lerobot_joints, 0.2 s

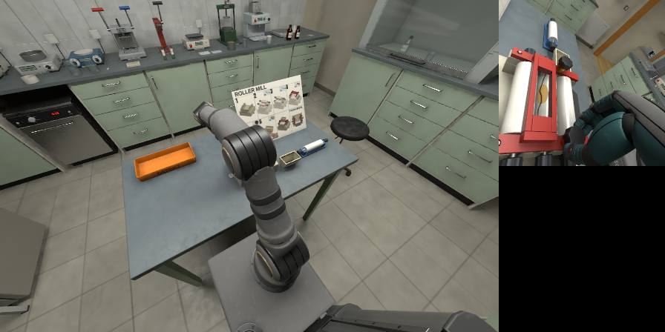R joints -5 26 -6 86 -25 93 134, 450 -80 141, 0 0 -100, -64 -77 -1, 21, tips 13 24 104, 17 57 105, 4 57 104. Torso joints 513. Base. Head -29 50. Camera 7 121 641, 56 -32 -76, -49 -87 0
{"j1.pos": -5.4, "j2.pos": 26.4, "j3.pos": -5.8, "j4.pos": 85.5, "j5.pos": -25.0, "j6.pos": 92.8, "j7.pos": 133.6, "grip.pos": 26, "thumb_x.pos": 13.1, "thumb_y.pos": 23.8, "thumb_z.pos": 103.9, "index_x.pos": 17.0, "index_y.pos": 57.4, "index_z.pos": 105.0, "middle_x.pos": 3.5, "middle_y.pos": 56.9, "middle_z.pos": 104.5, "t1.pos": 513.1, "forward.pos": 0.0, "left.pos": 0.0, "turn_left.pos": 0.0, "pan.pos": -29.3, "tilt.pos": 49.8}

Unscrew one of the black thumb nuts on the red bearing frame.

{"j1.pos": -6.4, "j2.pos": 13.2, "j3.pos": -2.9, "j4.pos": 104.0, "j5.pos": -38.2, "j6.pos": 72.5, "j7.pos": 112.2, "grip.pos": 8, "thumb_x.pos": 13.9, "thumb_y.pos": 35.7, "thumb_z.pos": 100.9, "index_x.pos": 16.8, "index_y.pos": 48.6, "index_z.pos": 102.9, "middle_x.pos": 3.7, "middle_y.pos": 55.1, "middle_z.pos": 104.2, "t1.pos": 513.0, "forward.pos": 0.0, "left.pos": 0.0, "turn_left.pos": 0.0, "pan.pos": -29.2, "tilt.pos": 49.7}
